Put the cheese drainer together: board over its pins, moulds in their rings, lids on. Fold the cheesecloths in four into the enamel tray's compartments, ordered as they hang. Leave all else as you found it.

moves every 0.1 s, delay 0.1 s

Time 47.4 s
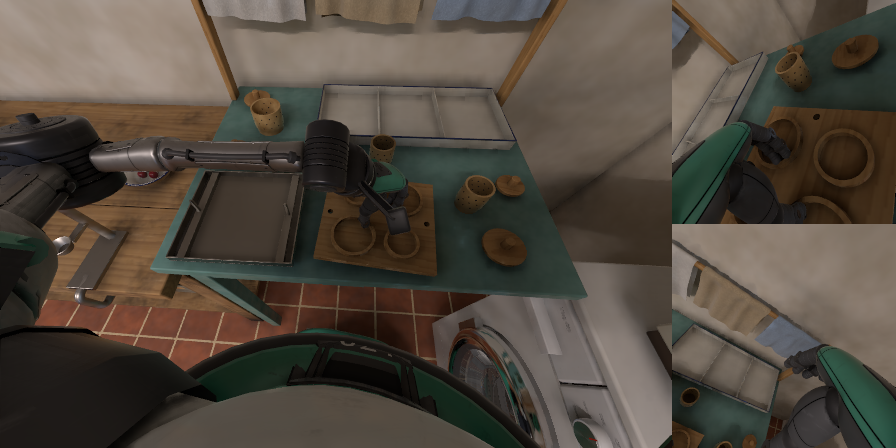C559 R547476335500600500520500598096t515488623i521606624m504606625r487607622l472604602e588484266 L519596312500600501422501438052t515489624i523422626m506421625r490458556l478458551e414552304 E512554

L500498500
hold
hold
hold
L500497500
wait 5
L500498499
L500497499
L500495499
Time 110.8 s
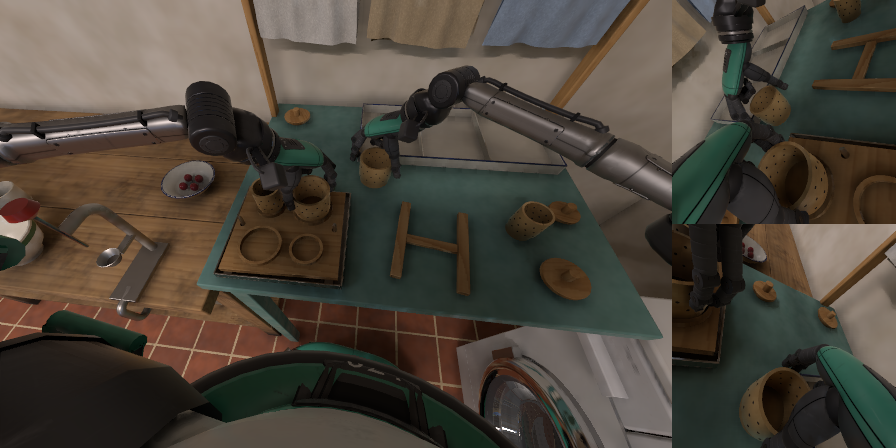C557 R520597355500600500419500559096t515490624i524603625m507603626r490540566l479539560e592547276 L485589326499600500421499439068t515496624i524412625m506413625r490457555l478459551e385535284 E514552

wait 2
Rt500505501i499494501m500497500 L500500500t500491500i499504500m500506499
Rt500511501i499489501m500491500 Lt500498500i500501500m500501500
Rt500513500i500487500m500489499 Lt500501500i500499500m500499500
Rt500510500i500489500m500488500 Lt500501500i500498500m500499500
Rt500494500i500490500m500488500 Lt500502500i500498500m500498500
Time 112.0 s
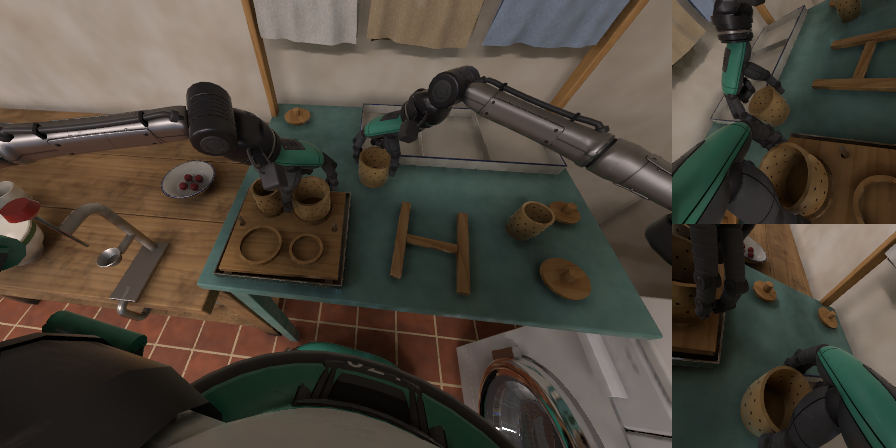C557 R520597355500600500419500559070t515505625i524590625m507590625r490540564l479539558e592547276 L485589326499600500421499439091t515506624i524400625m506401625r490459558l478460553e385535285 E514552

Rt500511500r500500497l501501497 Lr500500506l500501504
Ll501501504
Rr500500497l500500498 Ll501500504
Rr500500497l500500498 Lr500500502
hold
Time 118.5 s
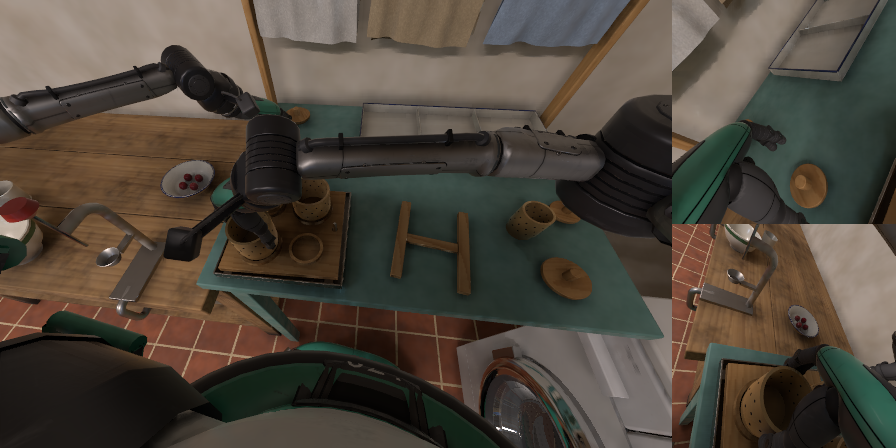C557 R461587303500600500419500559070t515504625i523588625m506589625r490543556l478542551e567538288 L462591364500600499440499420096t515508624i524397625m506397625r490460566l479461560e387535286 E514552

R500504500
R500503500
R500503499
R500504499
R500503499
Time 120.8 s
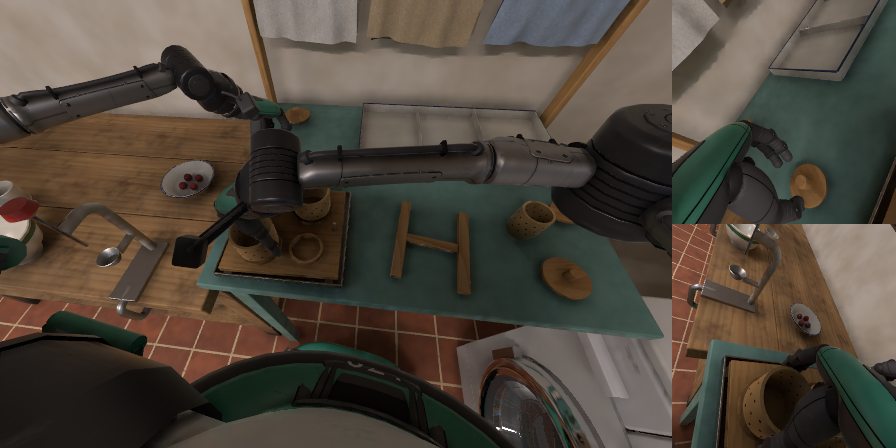C557 R461590303500600500419500559092t515494625i524600625m506600625r490540563l478540557e566540288 L462591364500600499440499420040t515481624i523427625m506426625r490460566l479461559e387535286 E514552

R500499500r500500502l500500501 Li500499500
R500497500r500500502 Lm500499500
R500493500
R500487499l501499501
R501481499
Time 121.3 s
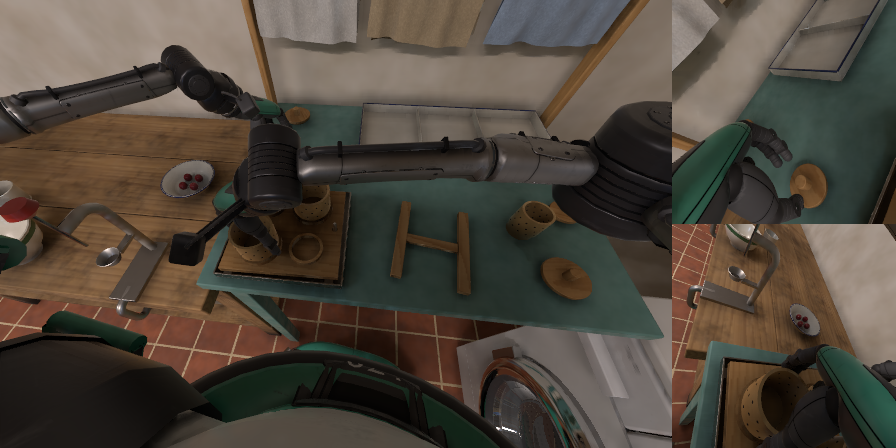C557 R461588303500600500419500559092t515493624i524600625m506600625r490540566l478540559e566539288 L462591364500600499440499420040t515480624i524426625m506425625r490460566l478461560e387535286 E514552

R503476500
R508475501500501500500
R516477503
R526483503500502500500e524489494
R537489504500503500500 L501500500
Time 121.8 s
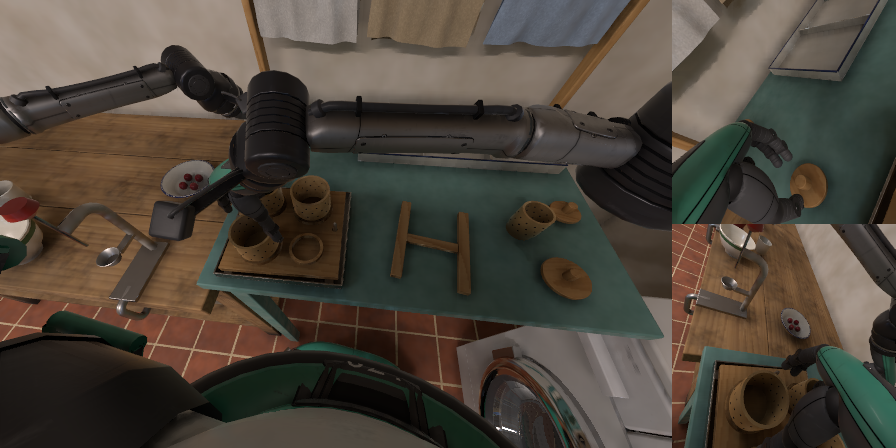C557 R464578304500600500420500560092t515493624i524600625m506600625r490540566l479539559e570535287 L462591364500600499440499420040t515480624i524426625m506425625r490460566l478461560e387535286 E514552

R545494504500504500500
R551498505499504500500 L501501499
R553498506499504500500
R554499507500504500500 L500501500
R553499507500505499500e543498470 L500501500
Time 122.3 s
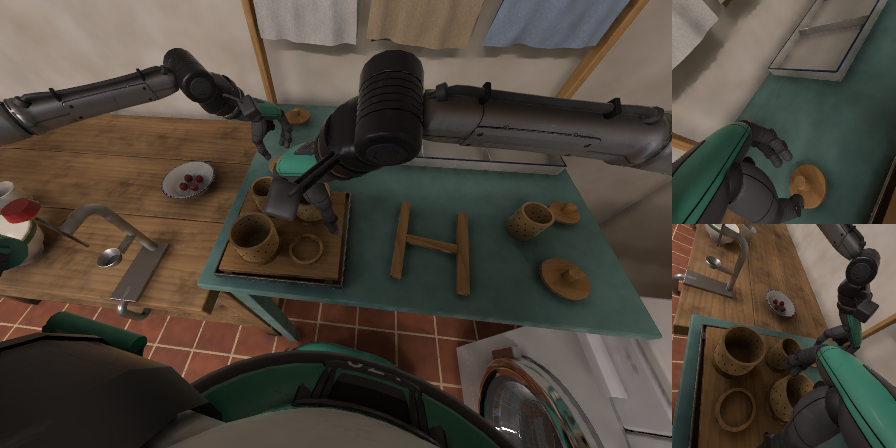C556 R489575307499600500424500565092t515493624i524600625m506600625r490540566l479539559e590534279 L462592364500600499440499420040t515480624i524426625m506425625r490460566l478461560e387536287 E514552

R553500507499505499500e540497467
R553501508499504499500e537499464 L501500499
R554500508500504500500e535500462 L500501499
R554501507500505500500e532500460
R555502506500506500500e528501458 L500502500
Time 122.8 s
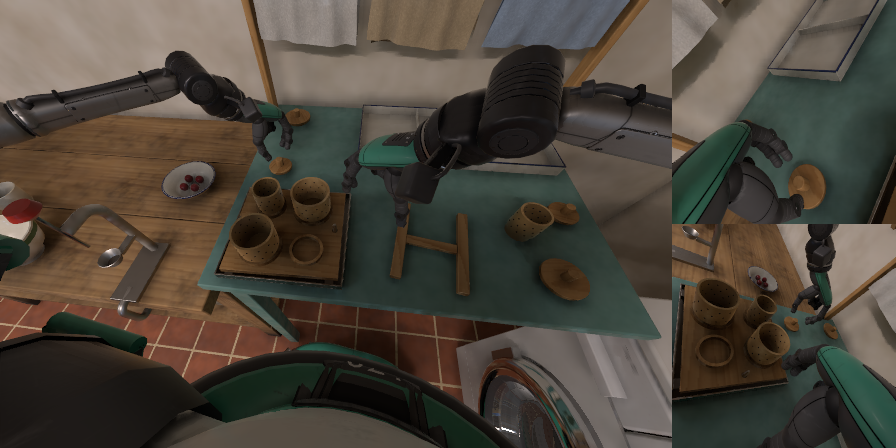C557 R516575310499600500429499571092t515493624i524600625m506600625r490540566l479539559e610534262 L462592364500600499440499420040t515480624i524426625m506425625r490460566l478461560e387535287 E514552

R555501505500506500500e524499457 L501499501
R555504503499506499500e520499458 L500503499
R553504504499507499500e517499460
R553503505500507499500 L500500500
R553506505500507500500 L500503499
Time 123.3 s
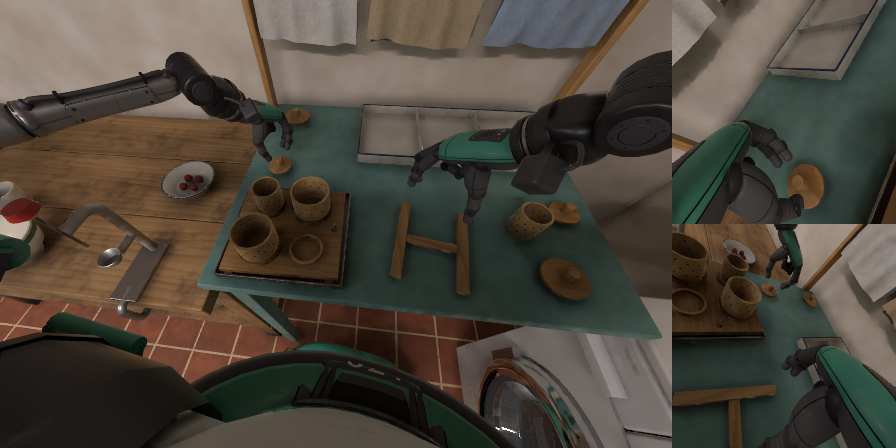C556 R544576313500600500438500578092t515493624i524600625m506600625r490540566l479539559e622534240 L462593364500600499440500420040t515480624i524426625m506425625r490460566l478461560e387536287 E514552

R554503505500507500500 L500503500
R555503505500507500500 L500502500
R554504504500507500500 L500502500
R553506503499507499500 L500502500
R552506503499507499500 L500503500
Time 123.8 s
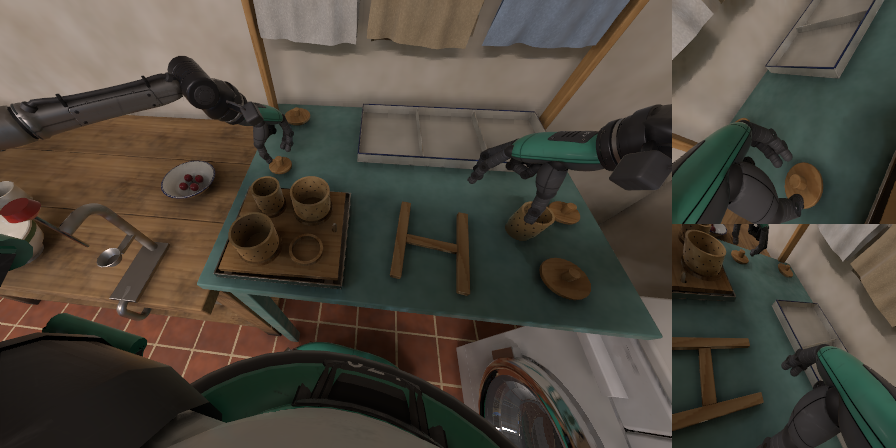C556 R571579315499600500448499585092t515493624i524600625m506600625r490540566l479539560e626533223 L462594364500600499440499420040t515480624i524426625m506425625r490460566l478461560e387536287 E514552

R548508503500506500500 L500503500
R541513502500506500500 L500504500
R529519500 L500505499
R517522499500502499500 L500505499
R508522499 L499505500
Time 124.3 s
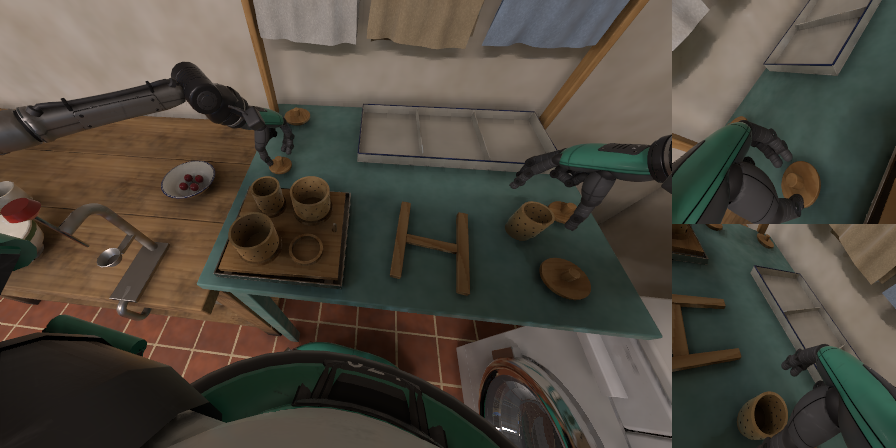C556 R591585316499600500456500590092t515493624i524600625m506600625r490540566l479539560e626533215 L462597364500600499440499420040t515480624i524426625m506425625r490460566l478461560e387537287 E514552

R503520500 L499505500
R500518500500501500500 L500505500
R499516500 L501504499
R499513500 L500503500
R500509500 L500502500
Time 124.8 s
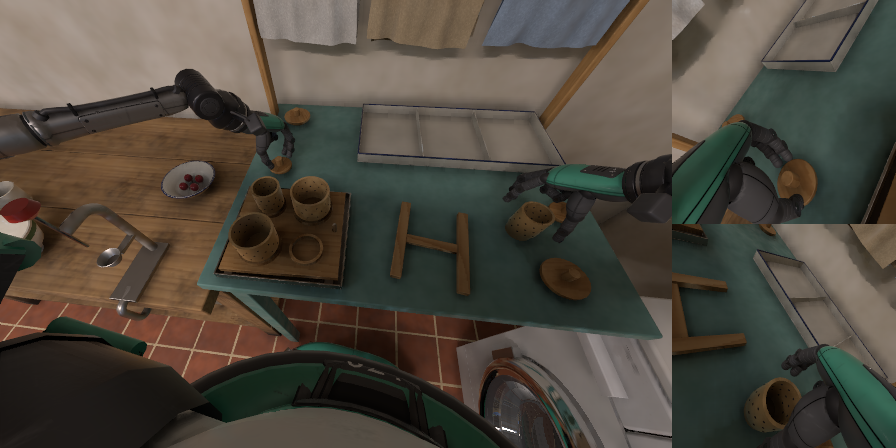C556 R592595316500600500457500590092t515493625i524600625m506600625r490540566l479539560e626535215 L462599364500600499440499420040t515480624i524426625m506425625r490460566l478461560e387537287 E514552

R500506500
hold
R500501500 L500500500
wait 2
R500499500t500505500i500494500m500495500 L500500500t500495500i500504500m500505500
Rt500511500i500488500m500489500 L499501501
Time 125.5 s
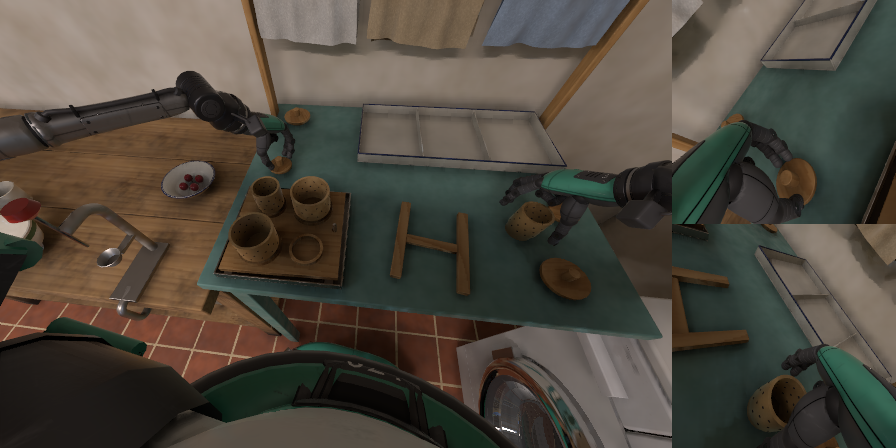C556 R592597316500600500457500590092t515493624i524600625m506600625r490540566l479539560e626535215 L462600364500600499440499420040t515480624i524426625m506425625r490460566l478461560e387538287 E514552

R501499500t500511500i500488500m500488500 L499502501i500504500
R501499500t500510500i500488500m500488500 Lt500496500i500504500m500505500
Rt500510500i500488500m500488500 L499501500i500504500
Rt500511500i500488500m500488500 L499500500t499497500i500504500m500505500
Rt500510500i500488500m500488500 Lt499496500i500504500m500505500
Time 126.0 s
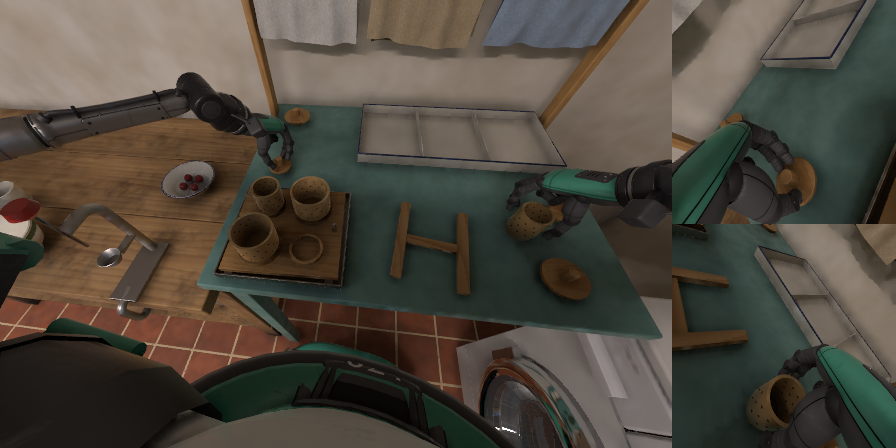C556 R592597316500600500457500590061t515508625i524583625m506584625r490540566l479539560e626535215 L462600364500600499440499420027t516474624i524432625m506433625r490460566l478461560e387538287 E514552

Rt500497500i500499500m500493500 Li500504500m500505500
Rt500502499i500499499m500500499r500500499 Lt500496500i500504500m500505500
Rt500509499i499497499m500500499r500500497l500500498 Lt500496500i500505500m500505500
Rt501516498i499495499m500499498 Lt500496500i500505500m500505500
Rt501513499m500496499r500500497l501500497 Lt500496500i500505500m500505500
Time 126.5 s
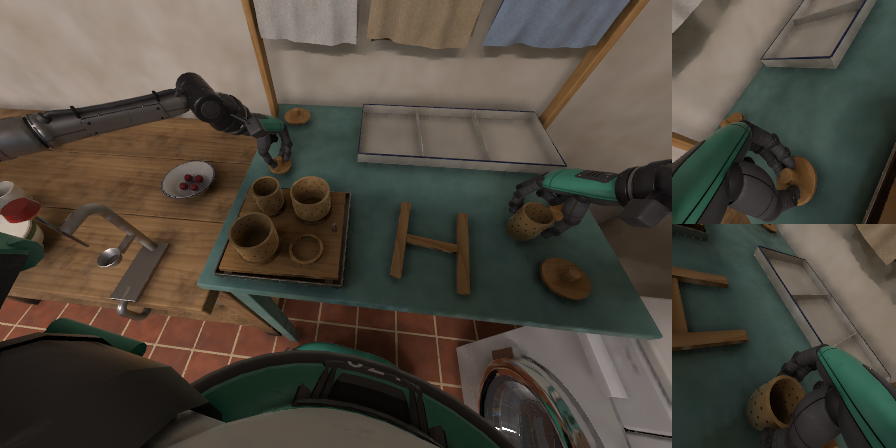C556 R593597316500600500457500590052t515511624i524577625m506577625r490540565l479539559e626535215 L462600364500600499440499420015t515470624i524438625m506440625r490460566l478461560e387538287 E514552

Rt501513499i499491499m500493499r500500497 Lt501500500i499500500m500505500
Rl501501497 Li500499500m500503500
Rr500500497 Lt500494498i499503499m500501499l501500499
Rt501514499r500500497l500500498 L500501500t500488497i499506498m500502498r500500497l501500497
Rl500500498 Lt500492498i500504499m500501499
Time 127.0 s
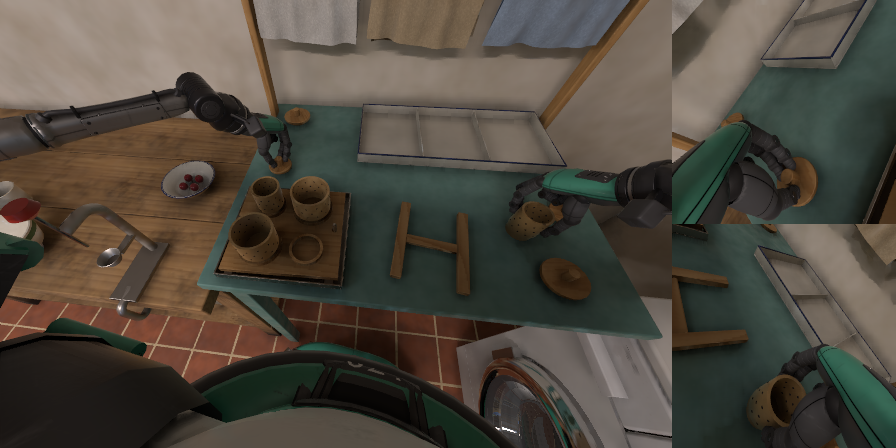C556 R592597316500600500457500590050t515512624i524577625m506576625r491540561l479540555e626535215 L462600365500600499440499420012t515469625i524440626m506445626r490460566l479461560e387538287 E514552

Rr499501497l500500498 Lt501492498i500504499m500502499r500500497
Lt501491498i499505499m500503499r500500497l500500497
Lt501490497i499506498m500504498
Rr500501499l500501499 Lt501489497r500500497
Lt501487496i499507498m499505498r500500497l501499498
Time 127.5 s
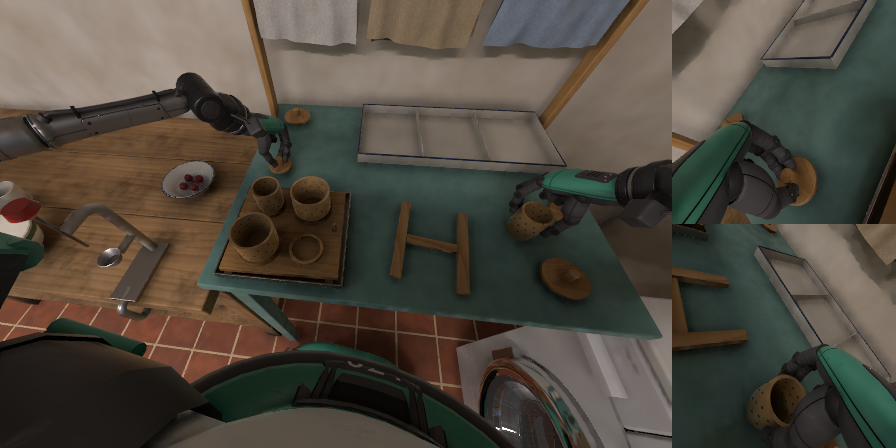C556 R593597316500600500457500590049t515512625i524577625m506576625r490541557l479540552e626535215 L462600365500600499440500420010t515467624i524440626m507445625r490460561l479461555e387538287 E514552

R500499500 Ll501499498
R500496500r500501499l500501499 Lr500499497l500499498
R499492500 Lt502487496m500503498l500499498
R498486500
R496480499
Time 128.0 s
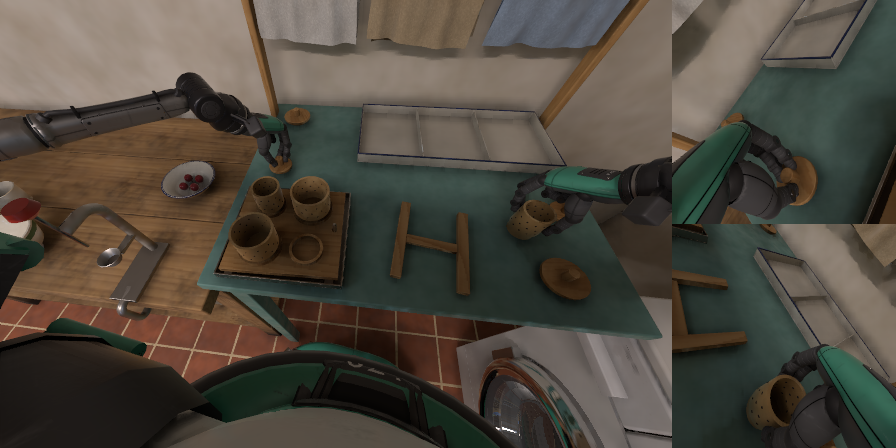C556 R592595316500600500457500590049t515512625i524577625m506576625r490542556l478542551e626535215 L462600365500600499440500420009t515467624i524440626m506446624r490459557l479459552e387538287 E514552

R493476499 Li498508497r499499499l500499499
R489475498500499500500
R483478498
R475483496500498500500 Lr500498499
R467488495
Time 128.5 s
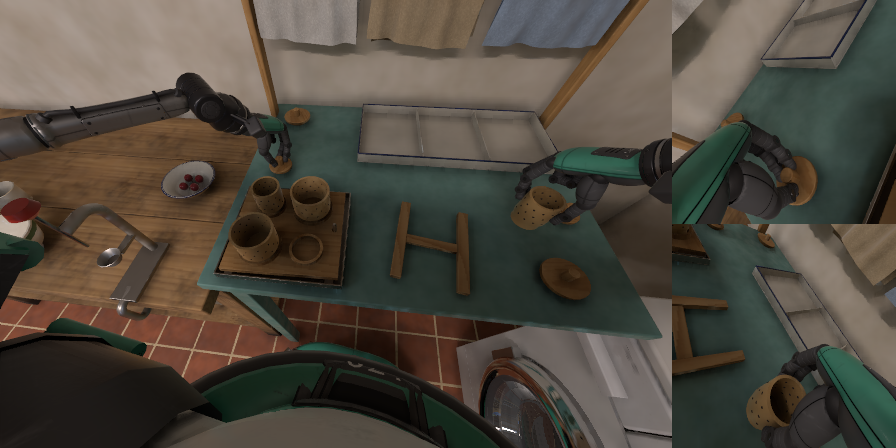C556 R587584315500600500456500590049t515512625i524577625m506576625r490542556l478542551e626533215 L462600365500600499440500420009t515467624i524440625m506446624r490458556l478458551e387538287 E514552

R460492494500498500500e500497511
R455496494500497500500
R453498493500497500500
R452499492500497501500 Lt501492498i499507498m501500500
R452497493500497501500 Lt501490497m500501500
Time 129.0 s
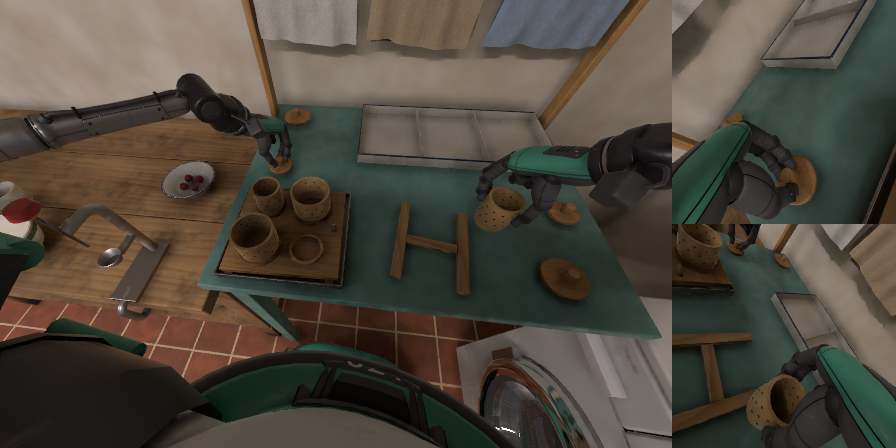C556 R566582312500600500452500588049t515512625i524577625m506576625r490542556l478542551e626533221 L462601365500600499440500420009t515467624i524440625m506446624r490457556l478458551e387538287 E514552

R452497494500497500500 Lt501489497i498508498
R452498493500497500500 Lt502487496i498508497m500503499
R451499492500497500500e492502535
R452498491500497501500
R452498491500497500500
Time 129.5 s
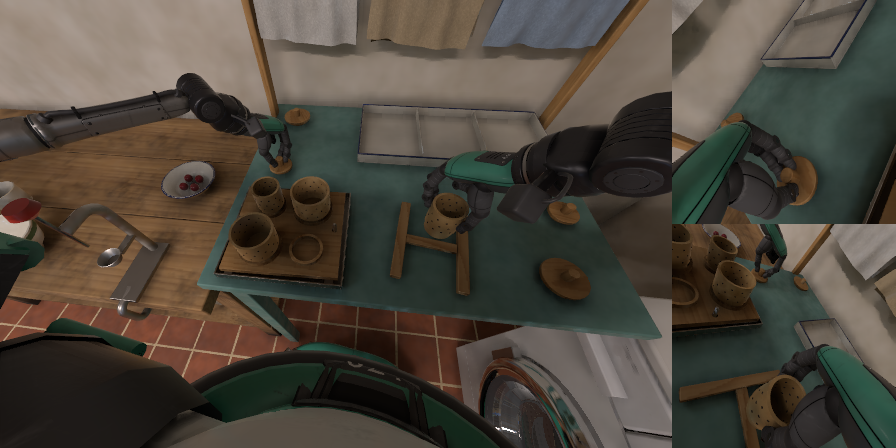C556 R541581308500600500448500585049t515512625i524577625m506576625r490542556l478542551e624535235 L462600365500600499440500420009t515467624i524440625m506445625r490457556l478458551e387538287 E514552

R453497492500497500500
R452498492500497500500
R452498493 Lt501489497m500502499
R451498493500498501500e471501543 Lt501488496i498509497
R451498493500497501500e468499541
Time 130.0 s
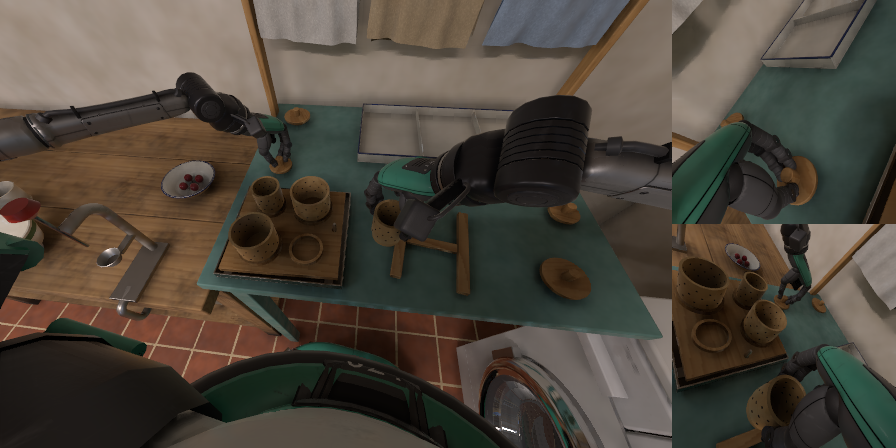C556 R517580304500600500444500583049t515512625i524577625m506576625r490542556l478542551e614538256 L462600365500600499440500420009t515467624i524440625m506445625r490457556l478458551e387538287 E514552

R452499494501497500500
R453499495501497500500
R456501496500497500500 Lt501492498i499507498m500501500
R459502498 Lt501490498
R466505500500498500500 Lt502489497i498508497m500502499
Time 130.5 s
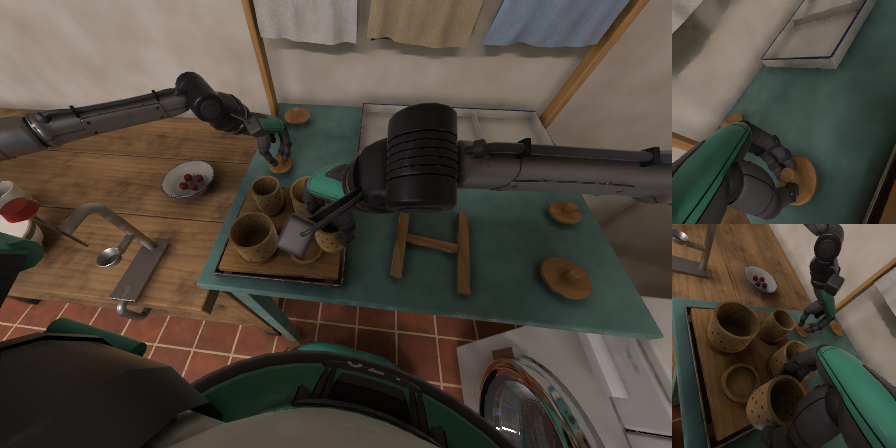C557 R494580301500600500440500580049t515512625i524577625m506576625r490542556l478542551e596538275 L462600365500600499440500420009t515467624i524440625m506445625r490457556l478458551e387538287 E514552

R473507501 Lt502487496i498509497
R483509501
R491511499e492503503
R496510499
R499507500
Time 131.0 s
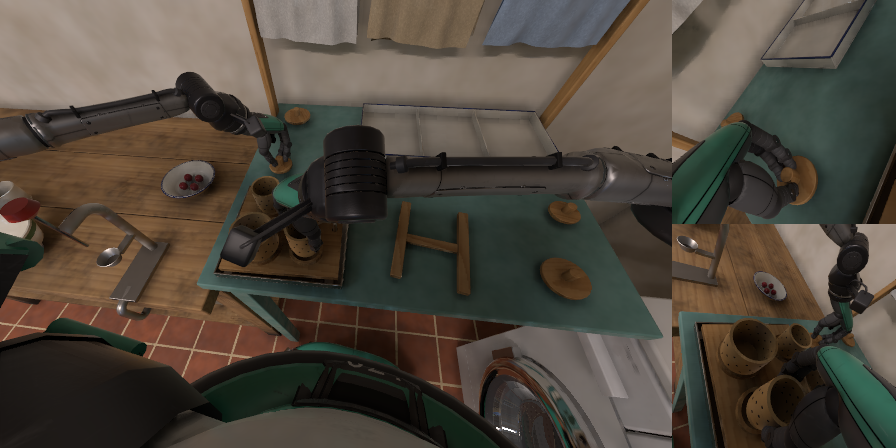C556 R484584301500600500439500579049t515512625i524577625m506576625r490542556l478542551e585540282 L462600365500600499440499420009t515466624i524440625m506445625r490457556l478458551e387538287 E514552

R500505500 Lt501490497i498508497m500501499
Lt502489496i498509497m500502499
R500501500 Lt502488496
hold
hold
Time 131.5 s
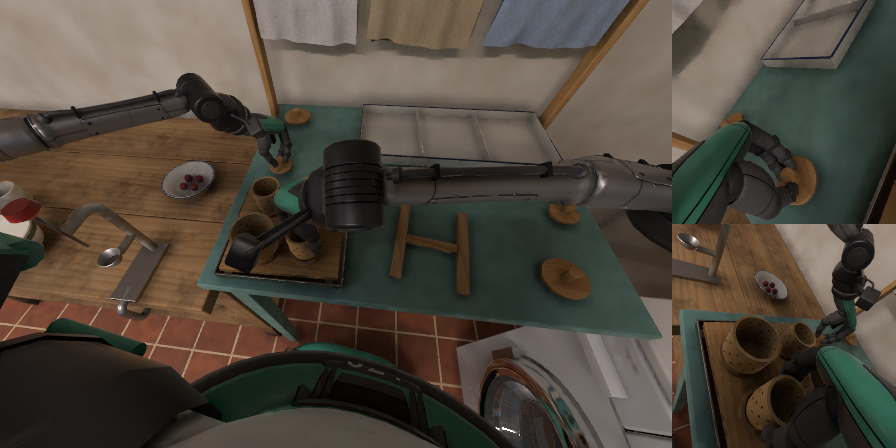C556 R483587301500600500439500579049t515512625i524577625m506576625r490542556l478542551e584541281 L462600365500600499440500420009t515467624i524440625m507445624r490457556l478458551e387538287 E514552

hold
hold
R500500501
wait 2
R500501500
R500502500
R500503500
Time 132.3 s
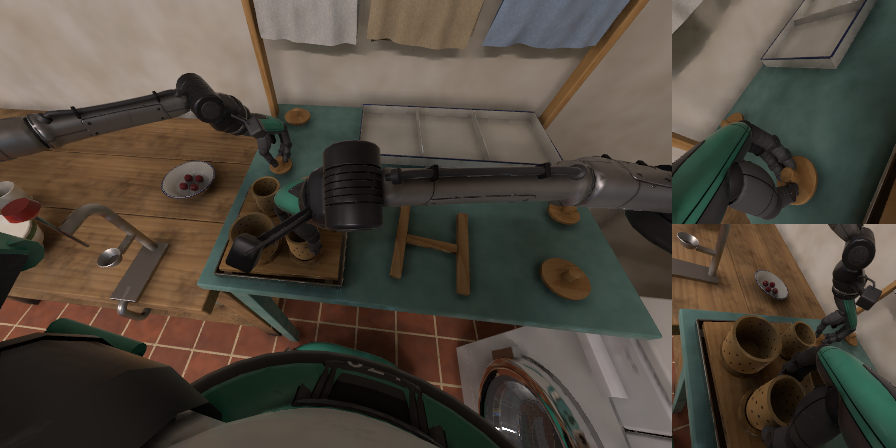C556 R483587302500600500439500579049t515512625i524577625m506576625r490542556l478542551e584542281 L462600365500600499440500420009t515466624i524440625m507445624r490457556l478458551e387538287 E514552

R500503500
R500503500
R500503500
R500503500
R500503499
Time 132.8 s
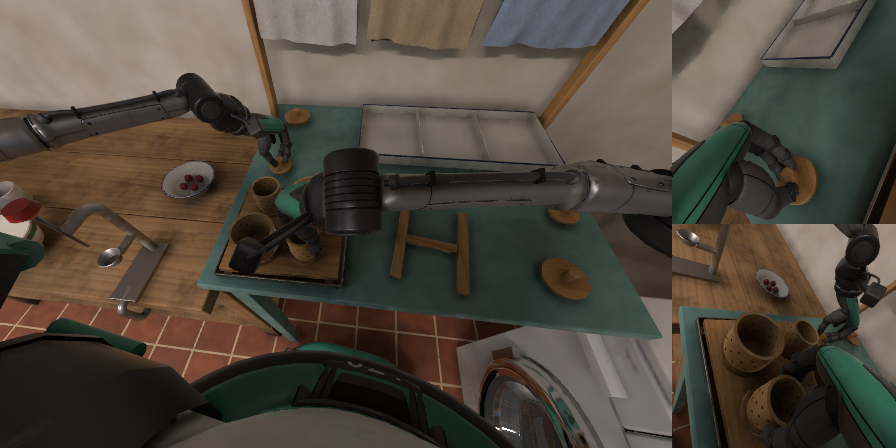C556 R483589302500600500439500579049t515512625i524577625m506576625r490542556l478542551e584543281 L462600365500600499440500420009t515466624i524440625m507445624r490457556l478458551e387538287 E514552

R500503499
hold
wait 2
Rt501507500i500496500m500497500
Rt500501500i500500501m500499500
Rt500499500i500501500m500501500
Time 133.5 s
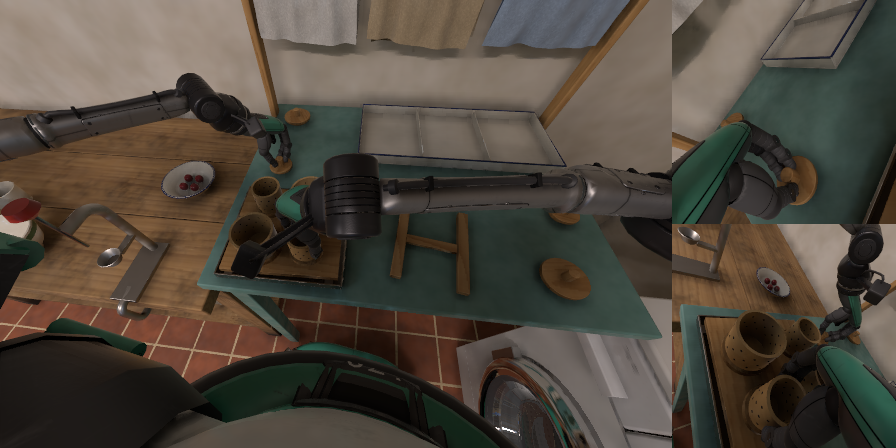C556 R483590301500600500439500579050t515512625i524577625m506576625r490542556l478542551e584543281 L462600365500600499440500420009t515466624i524440625m507445624r490457556l478458551e387538287 E514552

Rt500498500i500501500m500502500
Rt500498500i500502500m500502500
Rt500497500i500503500m500503500
Rt500493500i500509500m500510500r500500503l501498502
Ri500509500m500510500r500499504l501497503
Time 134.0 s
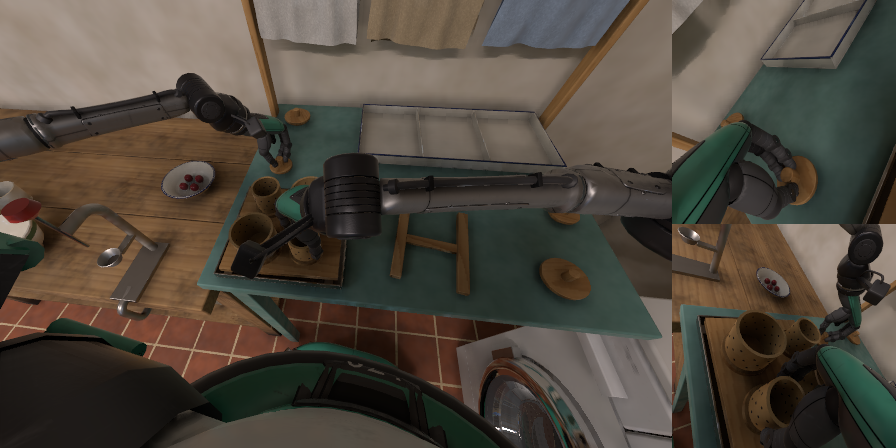C556 R483590301500600500439500579055t515509625i524580626m506579626r490542556l478542551e584543281 L462600365500600499440500420009t515466624i524440625m507445624r490457556l478458551e387538287 E514552

Rt500497500i500507500r500497505l500498505
Rr500499506l500499504
hold
Rr500501503l501500502 L500500500
Rr500500502
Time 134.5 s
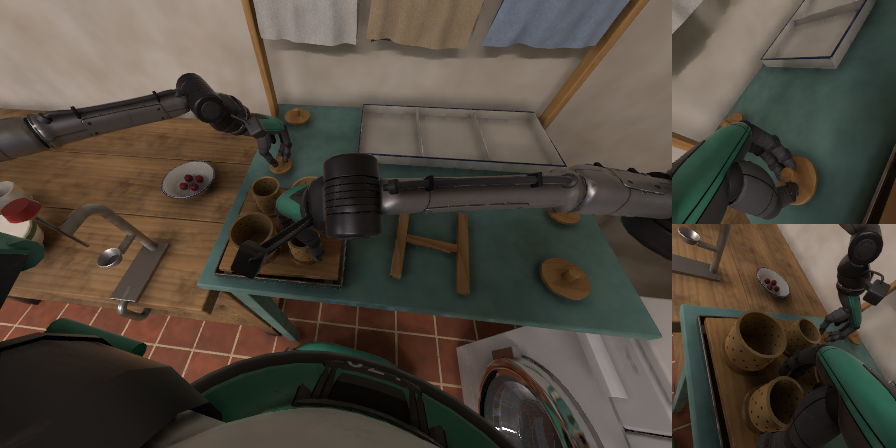C556 R483590301500600500439500579070t515504625i524589626m506589626r490540563l478539556e584543281 L462600365500600499440500420009t515466624i524440625m507445624r490457556l478458551e387538287 E514552

Rl500500502 L500499500
R500497500l500500502 L500497500t502492498i499508498m500500501
R500494500i500501500r500500501 L500494499
R501489500 L500489499
R502484500 L500485498i498508497
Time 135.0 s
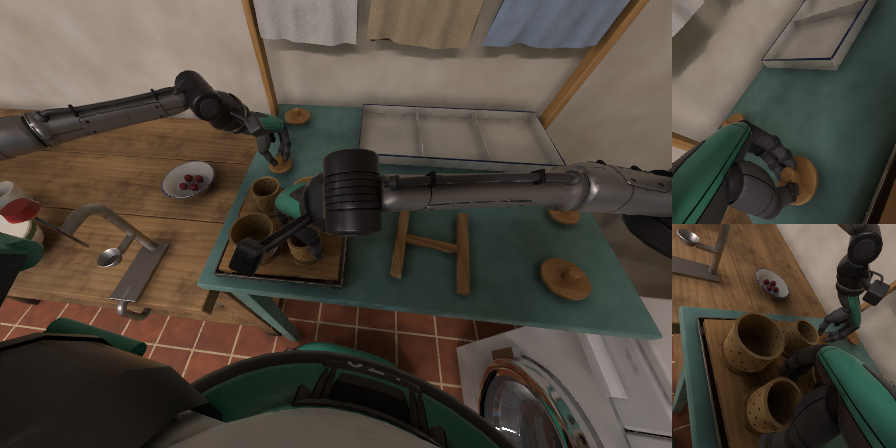C556 R483588301500600500439500579070t515504625i524589626m506589626r490540566l479539559e584543281 L462599364500600499440499420009t515467624i525440626m507445625r490457556l478458551e387538287 E514552

R504480501 L500482497
R507478501 L500480496
R514481500 L500480496500501500500
R523485498e522490489 L500480495500502500500
R533490497e531492482 L500481493500503500500t502490497i498508497m500501499
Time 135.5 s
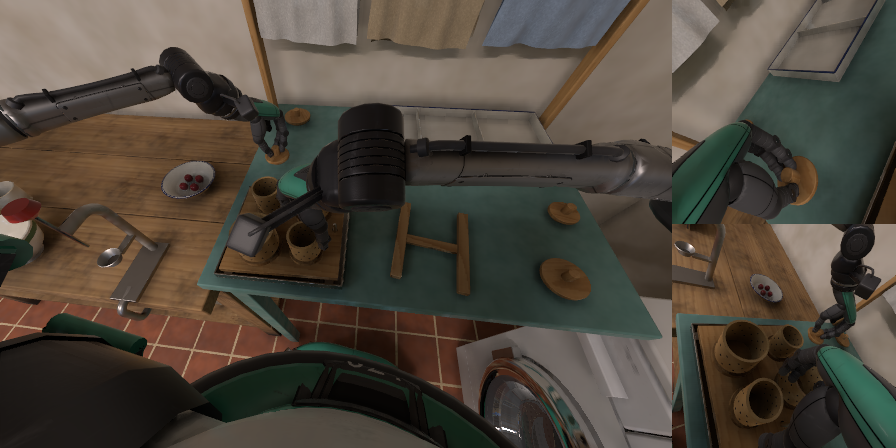C556 R486580302500600500439500579070t515504625i524589626m506589626r490540566l479539559e587539280 L462591363500600500440500420010t515467624i524440626m506445625r490457556l478458551e386536285 E514552

R540494496e537495475 L500482492500503500500
R544497497 L500484491500503500500
R546498497 L501484492500504500500i498509497
R546499497 L501485491500504500500
R546500496 L501484491500504500500
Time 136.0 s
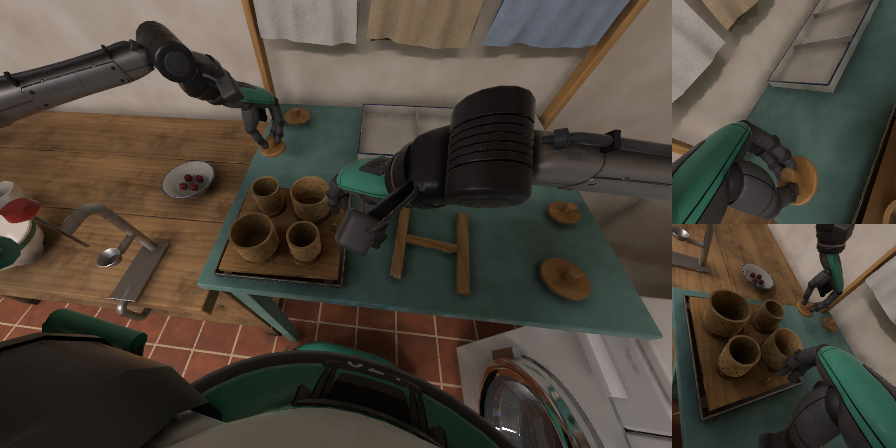C556 R508576300500600501439499579070t515504625i524589626m506589626r490540566l479539559e605537267 L462581359500600500435500424009t515467624i524440625m506445625r490457556l478458551e384534283 E514552

R546500496 L500484491500504500500
R547501496 L500483491500504500500
R547501497 L500485490500504500500
R547501496 L500487489500504500500
R547502494 L501490488500504501500
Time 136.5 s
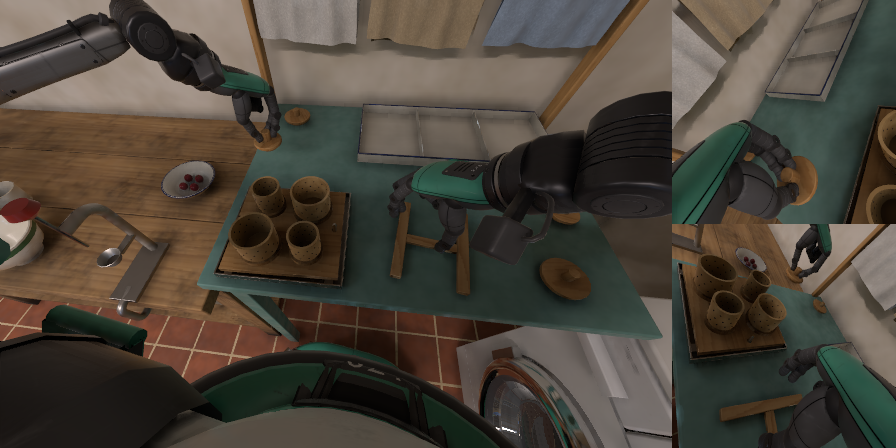C556 R532577298500600501439499579070t515504625i524589626m506589626r490540566l479539559e621536242 L462574354500600500430500429009t515467624i524440625m506445625r490457556l478458551e382532280 E514552

R547504493 L501492486500504500500
R547505493 L501496484500504500500
R546506493500502500500 L500499483499504500500
R547506493 L500500482499504500500
R547507493499502499500 L501500481500504500500
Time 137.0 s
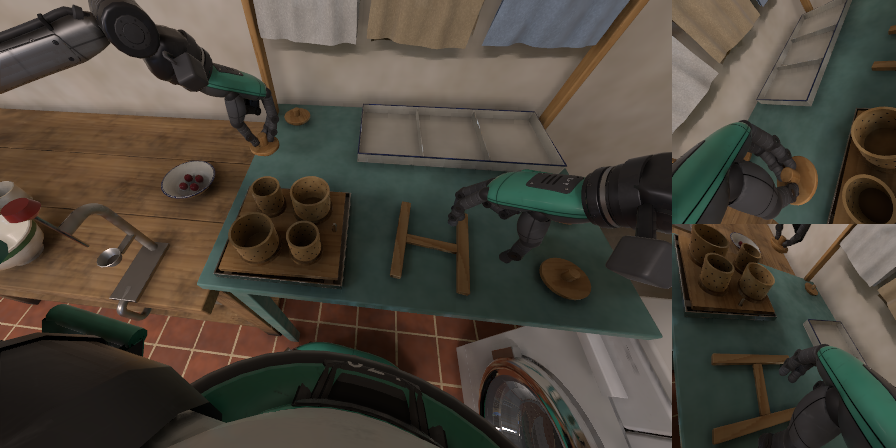C556 R555579295499600501440499580070t515504625i524589626m506589626r490540566l479539559e626532215 L462571347500600500425500434009t515467624i524440625m506445625r490457556l478458551e380531277 E514552

R548507493 L501500481500504500500
R547508494500502500500 L502501481500504500500
R547508495500502500500e494496471 L501501481499504500500
R546508495 L501501481499504500500
R545508495500501500500 L501501482500504500500
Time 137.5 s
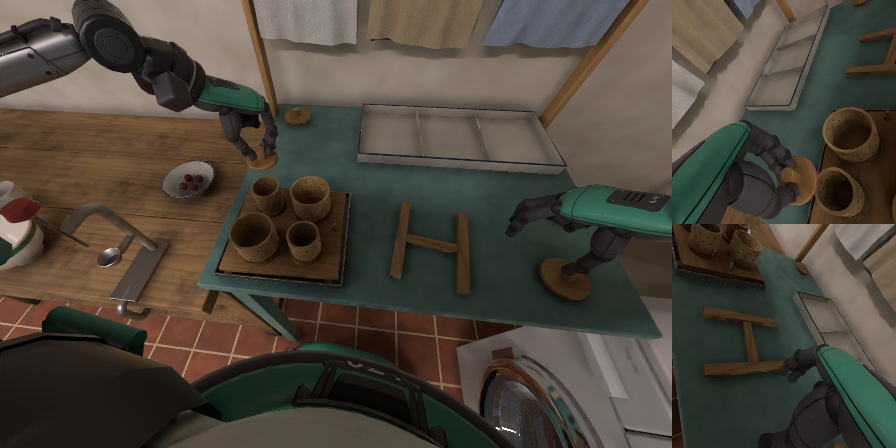C556 R579583292500600501442499582070t515504625i524589626m506589626r490540566l479539559e623528196 L462572337500600500421500439009t515467624i524440625m506445625r490457556l478458551e378530271 E514552

R542509494 L501502483500504500500
R537509495500502499500 L501503484500503500500
R530510496 L500505487499502500500
R521512498 L500506491499502500500
R512513499 L500507495
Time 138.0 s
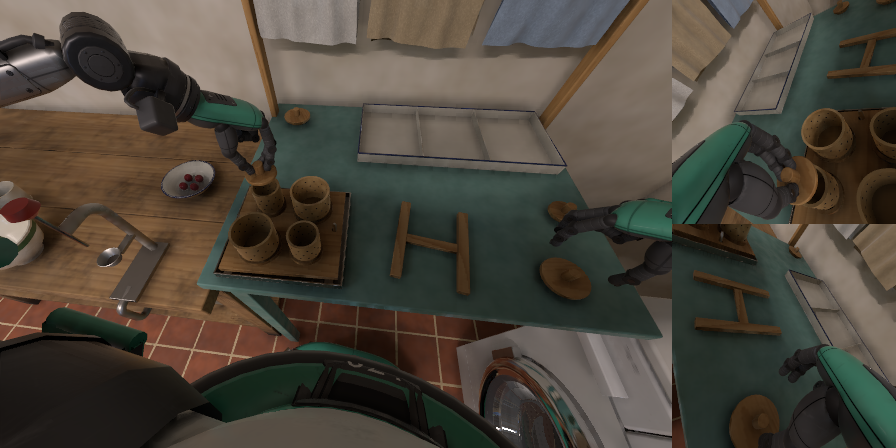C556 R598588290500600501444500583070t515504625i524589626m506589626r490540566l479539559e621527189 L463573329500600500418500443009t515467624i524440625m506445625r490457556l478458551e376529266 E514552

R505511500 L500507498
R502509500 L499506499500500500500
R501505500 L499504499
R500503500
hold
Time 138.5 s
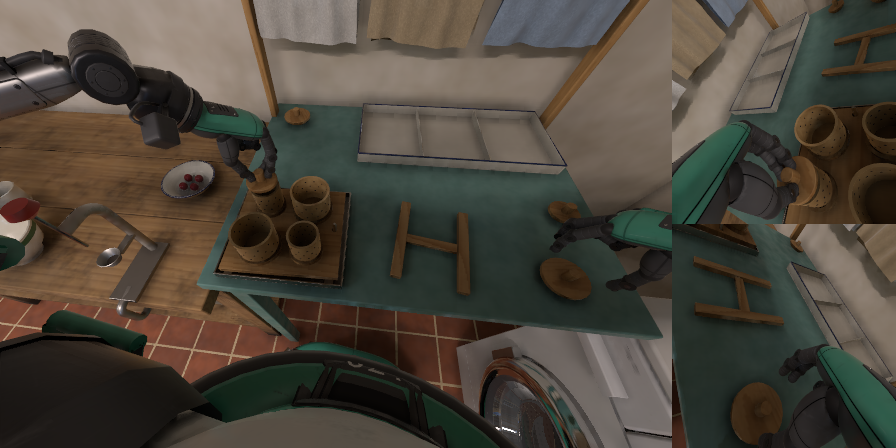C557 R600592289500600501444500583070t515504625i524589626m506589626r490540566l479539559e621527189 L463576328500600500417500444009t515467624i524440625m506445625r490457556l478458551e376529264 E514552

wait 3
L500500500
L500500501
L500501501
hold
L500501500
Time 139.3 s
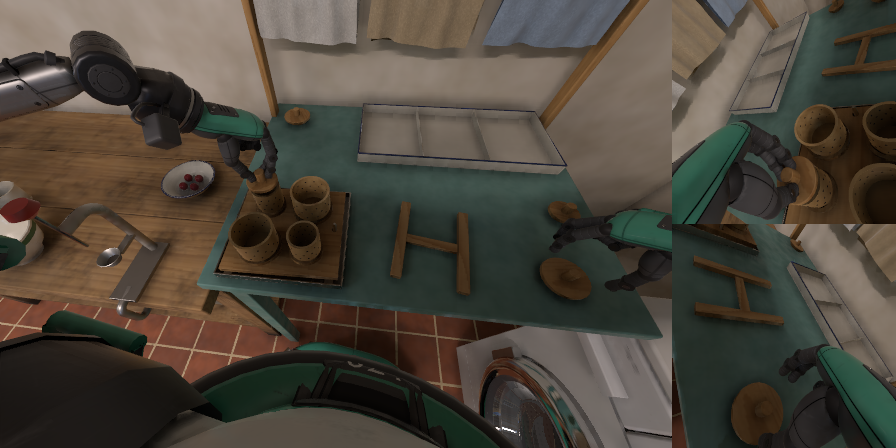C557 R600592289500600500444500583070t515504625i524589626m506589626r490540566l479539559e621527189 L463577328500600500417500444009t515467624i524440625m506445625r490457556l478458551e376529265 E514552

L500502500
L500504500
L500505500
L500504501
L500504501
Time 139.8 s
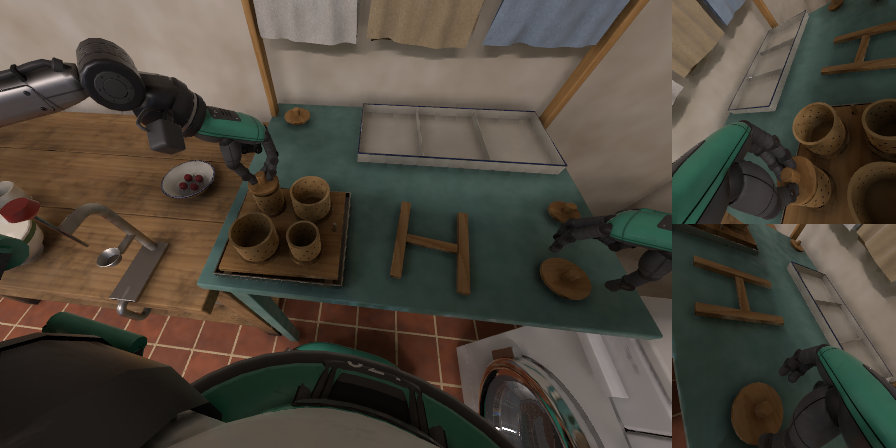C557 R600592289500600501444500583070t515504625i524589626m506589626r490540566l479539559e621527189 L463578328500600500417500444009t515467624i524440625m506445625r490457556l478458551e376529265 E514552

L500503500
L500504500
L500503500
hold
hold
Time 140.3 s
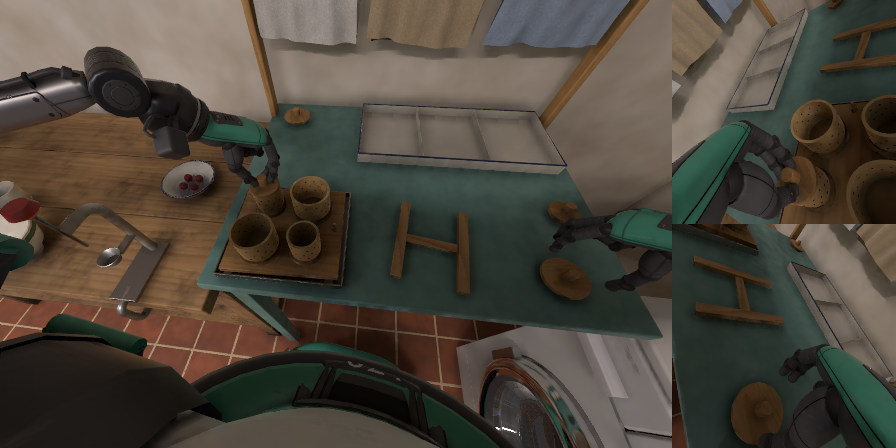C557 R600592289500600500444500583070t515504625i524589626m506589626r490540566l479539559e621527189 L463580329500600500417500444009t515467624i524440625m506445625r490457556l478458551e376529265 E514552

hold
L500500500
L500501500
L500503500
L500504499
Lt501489497
R500500500 Lt501488497m500502500
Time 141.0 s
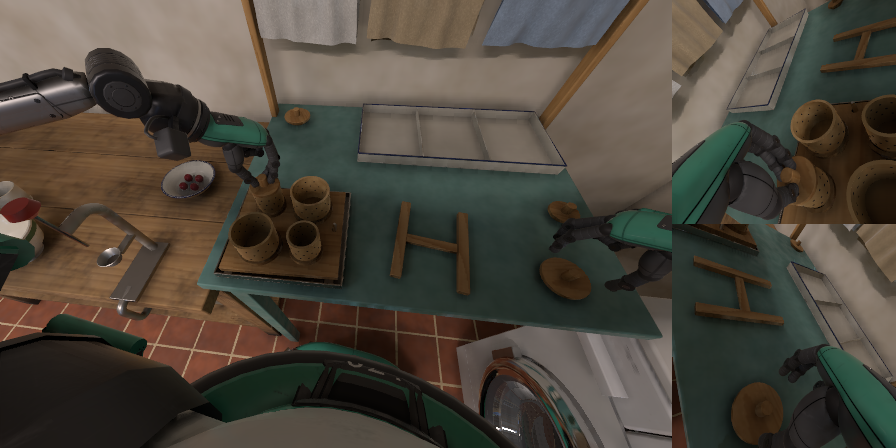C556 R600592290500600501444500583070t515504625i524589626m506589626r490540566l479539559e621527190 L463580329500600500417500444009t515467624i524440625m506445625r490457556l478458551e376529265 E514552

L500503500
Lt502488497
L500503500500500500500i499510497
hold
hold
L500500500
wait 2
